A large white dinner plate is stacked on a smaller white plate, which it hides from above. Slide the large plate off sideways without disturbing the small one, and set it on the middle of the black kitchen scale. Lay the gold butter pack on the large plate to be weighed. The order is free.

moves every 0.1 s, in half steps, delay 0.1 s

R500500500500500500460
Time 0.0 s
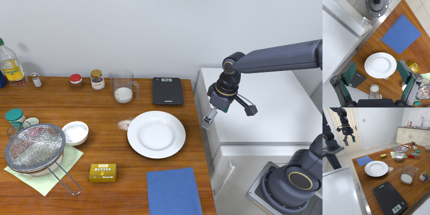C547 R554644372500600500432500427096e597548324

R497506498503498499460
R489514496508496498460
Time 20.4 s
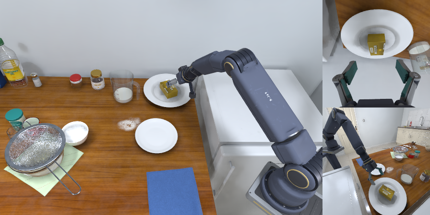C547 R531685464474581553410500456091e561592378

hold
hold
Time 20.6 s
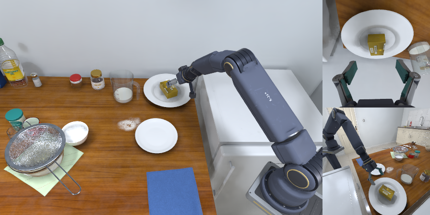C547 R531685464475581553410500456091e561592378

hold
hold
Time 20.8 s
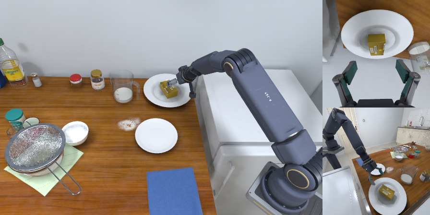C547 R531685464475581553410500456091e561592378

hold
hold
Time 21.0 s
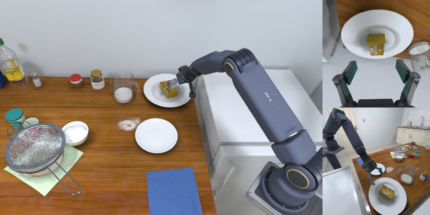C547 R531685464475581553410500456091e561592378

hold
hold
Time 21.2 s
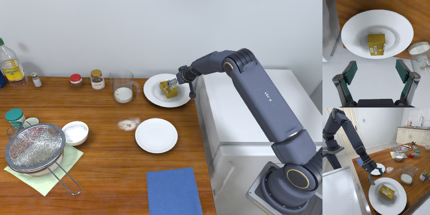C547 R531685464475581553410500456091e561592378

done
